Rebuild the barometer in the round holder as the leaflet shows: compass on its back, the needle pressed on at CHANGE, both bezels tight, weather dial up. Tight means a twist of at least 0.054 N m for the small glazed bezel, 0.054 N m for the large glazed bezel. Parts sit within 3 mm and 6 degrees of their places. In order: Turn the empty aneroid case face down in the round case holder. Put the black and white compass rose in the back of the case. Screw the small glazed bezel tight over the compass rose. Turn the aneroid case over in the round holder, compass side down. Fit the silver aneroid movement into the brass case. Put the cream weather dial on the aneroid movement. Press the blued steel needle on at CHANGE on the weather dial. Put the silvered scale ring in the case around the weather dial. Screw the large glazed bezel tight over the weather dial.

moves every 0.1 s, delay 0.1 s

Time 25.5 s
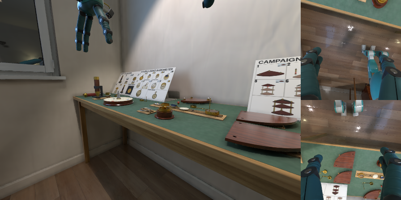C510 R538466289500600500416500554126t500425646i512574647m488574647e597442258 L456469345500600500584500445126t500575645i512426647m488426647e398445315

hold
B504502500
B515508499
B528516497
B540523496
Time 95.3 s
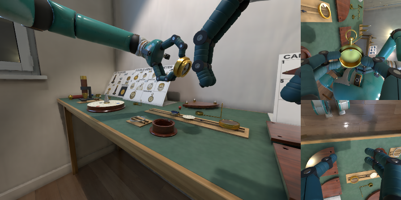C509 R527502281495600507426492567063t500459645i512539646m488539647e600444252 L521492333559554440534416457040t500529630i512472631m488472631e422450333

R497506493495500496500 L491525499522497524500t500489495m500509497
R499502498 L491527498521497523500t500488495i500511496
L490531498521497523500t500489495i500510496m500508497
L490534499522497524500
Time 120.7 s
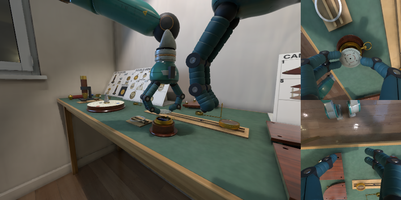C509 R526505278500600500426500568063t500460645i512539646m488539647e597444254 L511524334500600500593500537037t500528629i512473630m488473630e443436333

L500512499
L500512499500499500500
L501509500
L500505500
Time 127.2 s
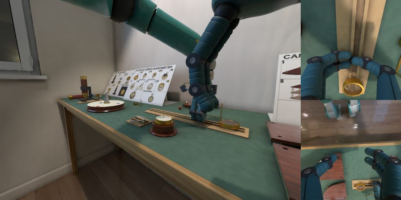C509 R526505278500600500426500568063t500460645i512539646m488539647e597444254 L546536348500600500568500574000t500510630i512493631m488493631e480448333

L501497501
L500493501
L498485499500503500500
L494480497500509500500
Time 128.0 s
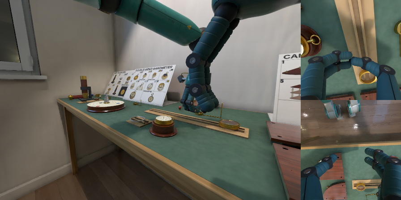C509 R526505278500600500426500568063t500460645i512539646m488539647e597444254 L537526344500600500592499538000t500508628i512495630m488494630e468441334

L470495487499540501500
L470497488499540501500
L470500488500540500500
L470501487500540500500e470499500
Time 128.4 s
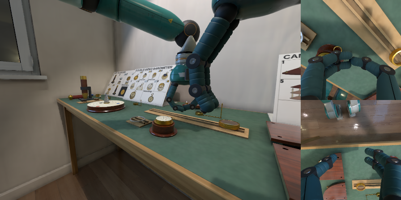C509 R526505278500600500426500568063t500460645i512539646m488539647e597444254 L524524339500600501598500480000t500508628i512495630m488494630e454441336

L471503488499538501500e473499499
L473503489499535501500e475501499
L480503492499527500500
L487502494500517500500
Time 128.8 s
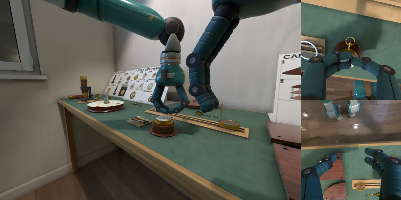C509 R526505278500600500427500568063t500460645i512539646m488539647e597444254 L513525334500600500576500435000t500508628i512495630m488494630e443441336

L494501497500508501500
hold
hold
hold
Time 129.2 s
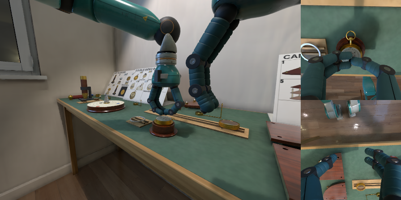C509 R526505278500600500426500568063t500460645i512539646m488539647e597444254 L511526334500600500571500430000t500508628i512495630m488494630e442441335

L506500498
L515500495
L526499491
L534499488
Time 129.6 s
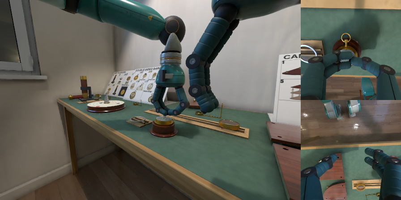C509 R526505278500600500426500568063t500459645i512539646m488539647e597444254 L517525332500600500571500430000t500508628i512495630m488494630e448441336

L538501487e539499499
L538504488e539499497
L532515491
L523525495500500499500
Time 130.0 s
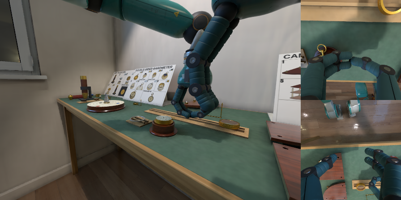C509 R526505278500600500426500568063t500460645i512539646m488539647e597444254 L533528327499600500571501430000t500508628i512495630m488494630e465442335

L513527498
L506521500
L502514500
L500508500t500499500m500503498
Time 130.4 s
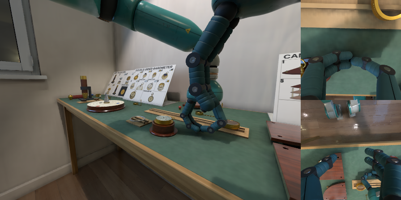C509 R526505278500600500426500568063t500460645i512539646m488539647e597444254 L536537326500600500571500430000t500508628i512495630m488494630e470447336

hold
hold
L500500500
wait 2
L500501500
hold
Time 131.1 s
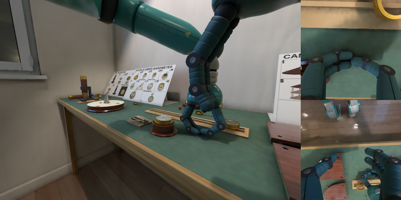C509 R526505278500600500426500568063t500459645i512539646m488539647e597444254 L537538326500600500571500430000t500508628i512495630m488494630e470448336

L500501500
hold
hold
Lt500500501
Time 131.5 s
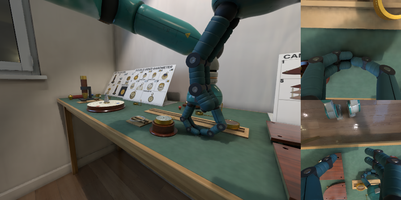C509 R526505278500600500426500568063t500460645i512539646m488539647e597444254 L537538326500600500571500430000t500508628i512495630m488494630e470448336

Lt500500501i500501500m500501500
Lt500501500i500499500m500499500
Lt500502500i500497500m500497500
Lt500504500i500496500m500496500
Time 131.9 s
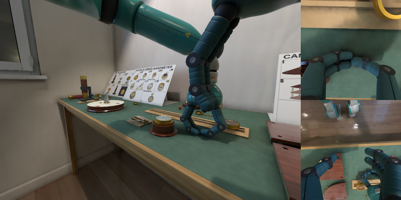C509 R526505278500600500426500568063t500460645i512539646m488539647e597444254 L537538326500600500571500430000t500509629i512494630m488493630e470448336

Lt500505500i500495500m500495500
Lt500505500i500491500m500492500
Lm500492500
Li500495500m500495500
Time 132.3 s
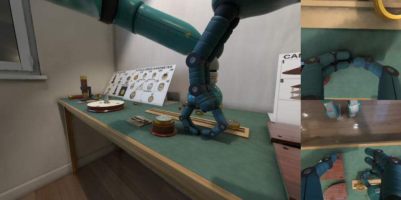C509 R526505278500600500426500568063t500459645i512539646m488539647e597444254 L537538326500600500571500430012t500515629i512486630m488486630e470448336

Li500499500m500499500
hold
Lt500501501
hold
hold
L499500500
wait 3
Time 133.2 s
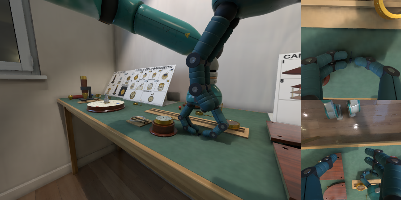C509 R526505278500600500426500568063t500459645i512539646m488539647e597444254 L536538326500600500571500430015t500516630i512485630m488485630e470448336

hold
L500501500t500495500i500504501m500505501
hold
Lt500495500i500505500m500505500
Lt500496500i500505500m500505500
Lt500497500i500505500m500505500
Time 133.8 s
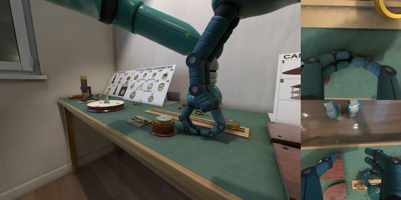C509 R526505278500600500426500568063t500459645i512539646m488539647e597444254 L536538326500600500571500430004t500511630i512490631m488490631e470448336

Lt500497500i500505500m500505500
Lt500496500i500504500m500504500
Lt500500499i500500499m500501499
Lt500499498i500502498m500502498
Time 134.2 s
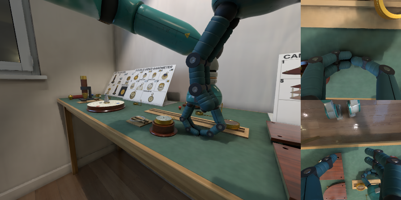C509 R526505278500600500426500568063t500459645i512539646m488539647e597444254 L536538326500600500571500430000t500509630i512493631m488493631e470448336

Lt500498498m500503498
hold
hold
L500496500
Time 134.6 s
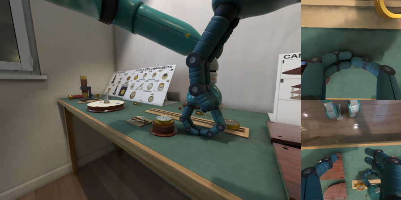C509 R526505278500600500426500568063t500460645i512539646m488539647e597444254 L536539326500600500571500430000t500509629i512493630m488494631e470448336

L500490500
L499479500
L495471501
L480471506e475481498
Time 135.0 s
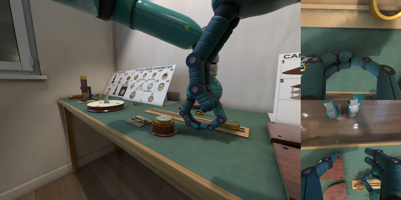C509 R526505278500600500426500568063t500460645i512539646m488539647e597444254 L535530326500600500571500430000t500509629i512493630m488494631e467444336

L463478512
L453489514
L453498514
L464502511
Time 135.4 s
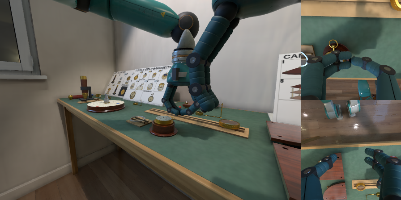C509 R526505278500600500426500568063t500459645i512539646m488539647e597444254 L518525332501600500571500430000t500509629i512493630m488494631e448441336

L477502507
L489501503
L496501501
hold
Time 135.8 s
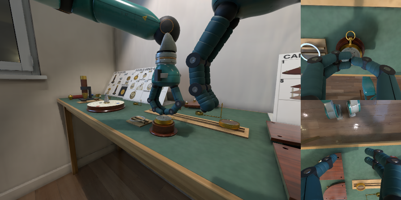C509 R526505278500600500426500568063t500460645i512539646m488539647e597444254 L511525334500600500571500430000t500509629i512493630m488494631e441441336

hold
L500505500
L500509500
L500509500
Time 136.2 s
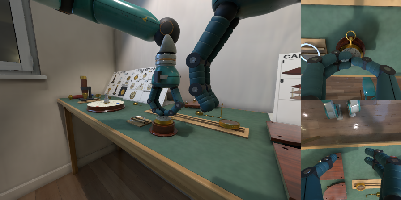C509 R526505278500600500426500568063t500459645i512539646m488539647e597444254 L511527334500600500571500430000t500509629i512493630m488494631e442442336

L500505500
L500503500
hold
hold
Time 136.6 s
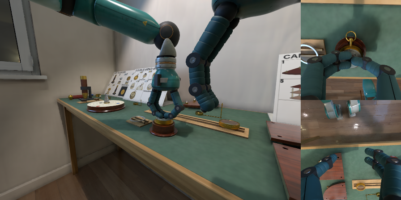C509 R526505278500600500426500568063t500460645i512539646m488539647e597444255 L511528334500600500571500430000t500509629i512493630m488494630e442443336

Lt500499500i500501500m500501500
Lt500499500i500500501m500500501
Lt500502500i500498500m500498500
Lt500503500i500497500m500497500
Lt500505500i500495500m500495500
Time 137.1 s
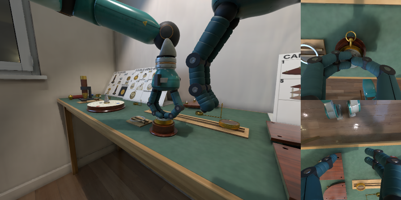C509 R526505278500600500426500568063t500460645i512539646m488539647e597444255 L511528334500600500571500430000t500510629i512493630m488493630e442443336

Li500495500
Lt500505501i500495501m500495501
Li500496501m500496501
Lt500503501i500497501m500496501
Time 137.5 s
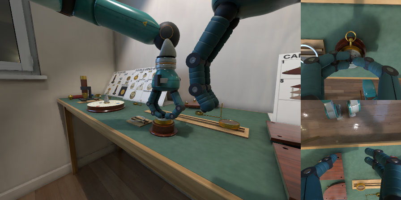C509 R526505278500600500426500568063t500460645i512539646m488539647e597444255 L511529334500600500571500430008t500514629i512488630m488489630e442443336

Lt500503501
L500500500t500502501
L500496500m500498501e501494498
L500490500m500499501e499492497
L500483500t500499500
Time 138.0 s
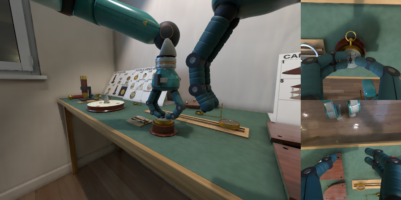C509 R526505278500600500426500568063t500459645i512539646m488539647e597444254 L511527334500600500571500430013t500517629i512486630m488486631e442441335

L500481500t500498500i500501500
L500485500m500501500
L500491500
hold
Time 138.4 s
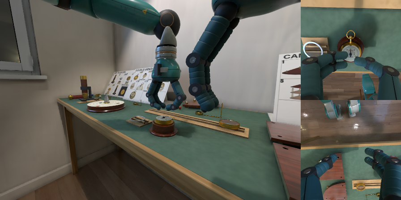C509 R526505278500600500426500568063t500459645i512539646m488539647e597444254 L511521334500600500571500430011t500515629i512487630m488486631e441439334

hold
hold
Lt500502502i500497502m500498502
Lt500514512i500485512m500485512
Lt500535518i500463518m500463518
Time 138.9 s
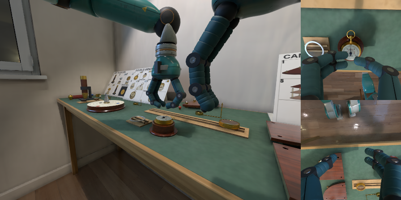C509 R526505278500600500426500568063t500459645i512539646m488539647e597444254 L511520334500600500571500430018t500518633i512483634m488483635e441439334

Lt500551514i500451514m500450514
Lt500543505i500456505m500456504
Lt500526499
Lt500513497i500487497m500488497
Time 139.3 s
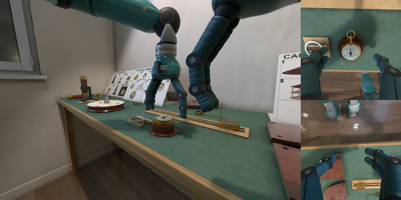C509 R526505278500600500426500568063t500459645i512539646m488539647e597444254 L511520334500600500571500430121t500569647i512431648m488431648e441439334

hold
Lm500497499
L499500501500497500500t500492500i500507500m500508500
L496499504500492500500t500488500i500512500m500512500
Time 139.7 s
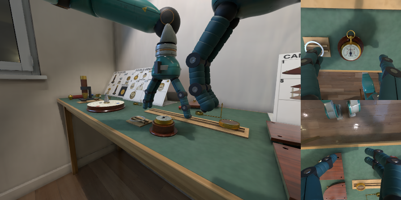C509 R526505278500600500426500568063t500460645i512539646m488539647e597444254 L511520334500600500572500431126t500573646i512428647m488429647e441439334

L491498508500483500500t500489500i500512500m500511500
L487498511500473500500t500492499i500511499m500510499
L483498514500466500500t500493500i500511500m500511500
L481499516500463500500t500494500i500511500m500511500e484498495
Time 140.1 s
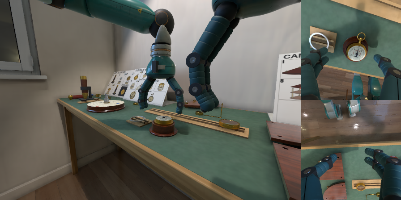C509 R526505278500600500426500568063t500460645i512539646m488539647e597444254 L506519338500600500592500461099t500560646i512444647m488444647e435439334

L481500516500461500500t500494500i500512500m500512500
L481501516501461500500t500493500i500512500m500511500
L480504517501461501500t500492500i500505500m500504500
L480508517500461501500t500492500i500505500m500505500
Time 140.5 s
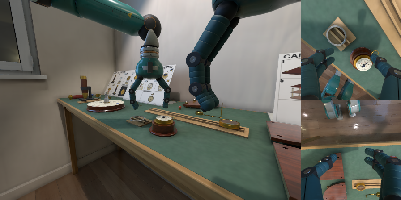C509 R526505278500600500426500568063t500459645i512539646m488539647e597444254 L497520345500600500598500519078t500552646i512457647m488456647e428440332

L481510516500462500500t500491500e489502497
L482510515500463500500t500502500m500502500
L486508513501469500500t500499500i500505500m500505500
L490507509500479500500t500497499i500501500m500501500
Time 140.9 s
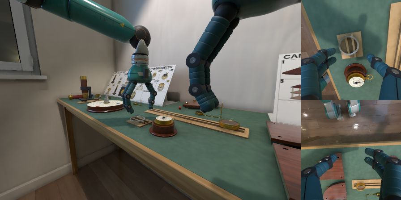C509 R526505278500600500427500568063t500460645i512539646m488539647e597444254 L490524352500600500575500566072t500548646i512460647m488459647e423441331

L494504505500488500500i500499500
Lt500496500i500498500
Lt500498500m500499500
hold
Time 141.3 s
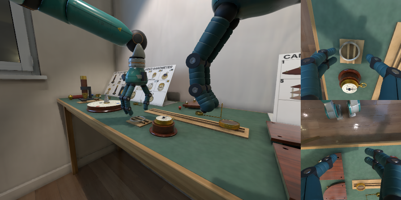C509 R526505278500600500426500568063t500460645i512539646m488539647e597444254 L488525353500600500568500574066t500542646i512459647m488460647e422442331

hold
L501505499
L501511498
L500515498
L500516498500501500500
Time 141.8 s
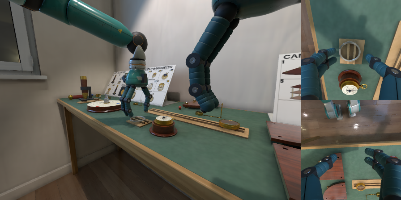C509 R526505278500600500426500568063t500459645i512539646m488539647e597444254 L489528352500600500568500573066t500542645i512459647m488460647e423443331

L501514499
L501509500
L500504500
hold
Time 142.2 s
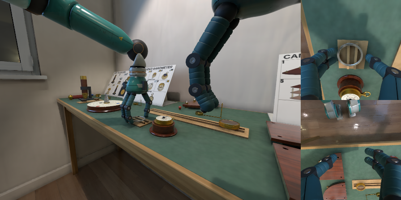C509 R526505278500600500426500568063t500460645i512539646m488539647e597444254 L489533352500600500569500573066t500542645i512459647m488460647e425444332

hold
hold
Lt500495500i500505500m500505500
hold
Lt500495500i500505500m500505500
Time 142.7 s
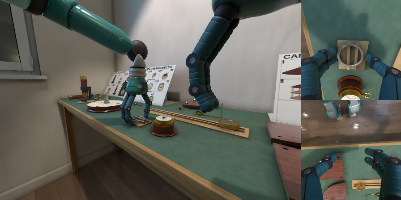C509 R526505278500600500426500568063t500459645i512539646m488539647e597444254 L489533352500600500568500573062t500540645i512461647m488461647e424444332

Lt500495500i500505500m500505500
Lt500495500i500505500m500505500
Lt500499500i500501500m500505500
Lt500497500i500502500m500502500
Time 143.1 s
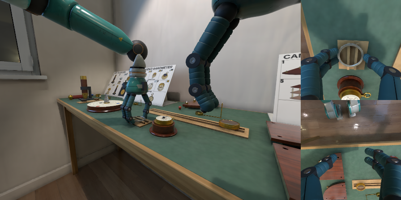C509 R526505278500600500426500568063t500460645i512539646m488539647e597444254 L489533352500600500568500573054t500537646i512465647m488466647e424444332

Lt500495499i500503499m500503499
Lm500502499
Lt500494499i500504499m500503499
hold
L500497500
L500491500
L503483498500505500500
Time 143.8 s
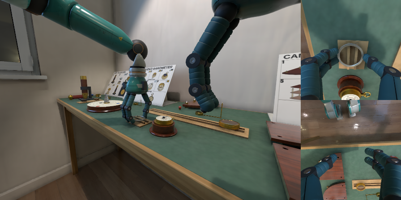C509 R526505278500600500426500568063t500460645i512539646m488539647e597444254 L489532352500600500568500573053t500536645i512465646m488466647e424444332

L508478494500515500500e501490497
L512479490500524500500
L516485486500531500500
L517491485500535500500
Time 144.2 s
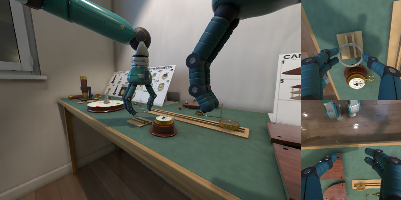C509 R526505278500600500426500568063t500460645i512539646m488539647e597444254 L494524348500600500588500547053t500536645i512465646m488466647e425441331

L518493485500536500500
L518495485499536500500e515495503
L518497485499536500500e516495503
L517499485500535500500e516497503
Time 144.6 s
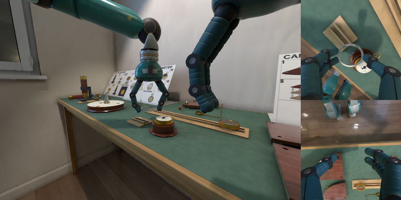C509 R526505278500600500426500568063t500459645i512539646m488539647e597444254 L501521342500600500600500495053t500536645i512465646m488466647e431439333

L517501485500535500500
L517502486500535500500
L516503486500533500500
L513503488499527500500
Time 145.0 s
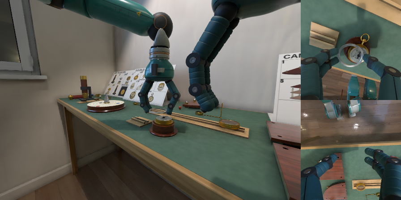C509 R526505278500600500426500568063t500460645i512539646m488539647e597444254 L508522335500600500585501447053t500536645i512465646m488466647e438439334

L509501492499518499500
L505501496500510499500
hold
hold
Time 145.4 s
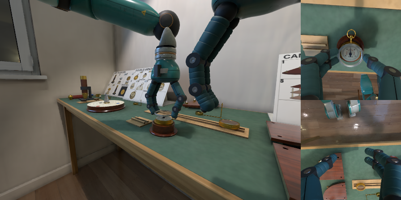C509 R526505278500600500426500568063t500460645i512539646m488539647e597444254 L511522333500600500573500432053t500536645i512465646m488466647e441440335

hold
L499507500e502499500
L498513500500500500500
L499513500
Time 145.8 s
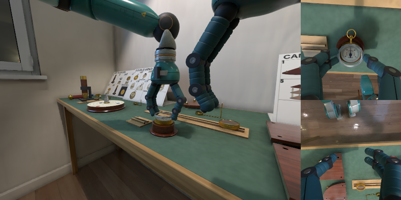C509 R526505278500600500427500568063t500460645i512539646m488539647e597444254 L511525333500600500573500432053t500536645i512465646m488466647e441440335

L500510500
L500505500
hold
hold
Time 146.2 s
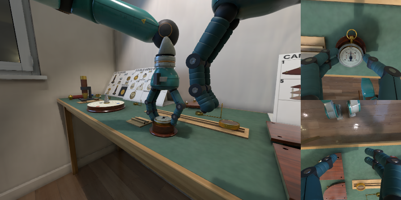C509 R526505278500600500426500568063t500460645i512539646m488539647e597444254 L511528333500600500573500432053t500536645i512465646m488466646e442441336

Lt500498500i500502500m500502500
L500502499t500499500i500500501m500500501
Lt500501500i500498500m500498500
Lt500503500i500497500m500497500
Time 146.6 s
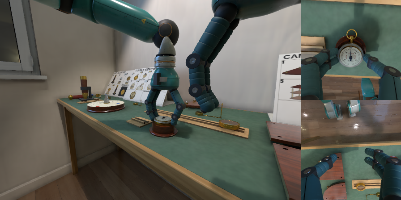C509 R526505278500600500426500568063t500460645i512539646m488539647e597444254 L511528333500600500573500432055t500537646i512464647m488465646e442441336

Lt500504500i500496499m500496500
Lt500505500i500496500m500494501
Lm500493501
Li500498500m500492501
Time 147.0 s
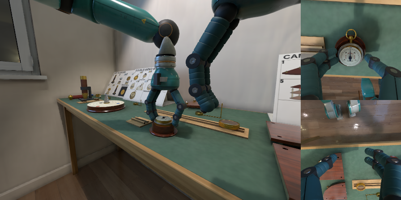C509 R526505278500600500426500568063t500459645i512539646m488539647e597444254 L511528333500600500573500432063t500541646i512460647m488463646e442441336

hold
Lm500499500
L500496500m500501500
L500490500
